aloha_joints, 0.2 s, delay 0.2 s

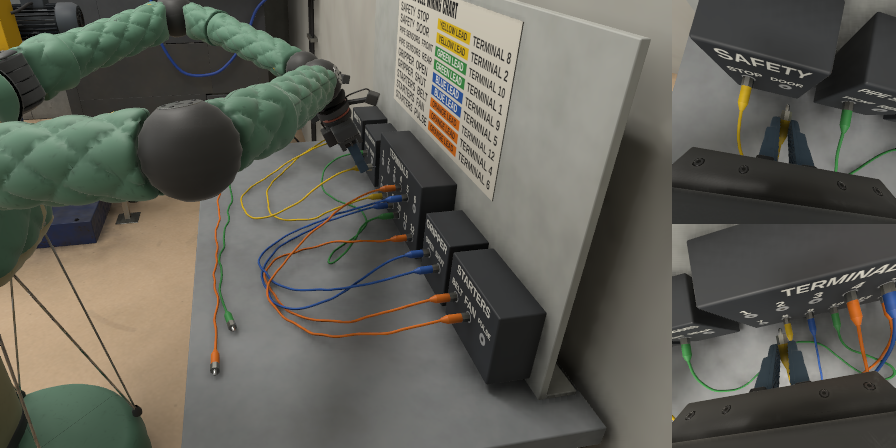R joints 101 20 -99 95 -106 75 -108, 863 88 128, 43 5 -90, 10 -99 0, 13. L joints 107 58 -112 108 -107 66 -120, 840 360 86, 44 4 -90, 11 -99 1, 13. Torso joints 580. Base. Camera 716 -966 600, 7 86 -51, 100 -9 0
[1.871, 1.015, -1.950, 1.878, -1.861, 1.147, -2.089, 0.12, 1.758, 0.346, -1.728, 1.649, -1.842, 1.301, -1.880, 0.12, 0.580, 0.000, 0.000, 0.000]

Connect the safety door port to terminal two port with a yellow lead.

[1.867, 1.016, -1.951, 1.873, -1.858, 1.141, -2.102, 0.00, 1.752, 0.340, -1.732, 1.639, -1.844, 1.298, -1.885, 0.00, 0.580, 0.000, 0.000, 0.000]
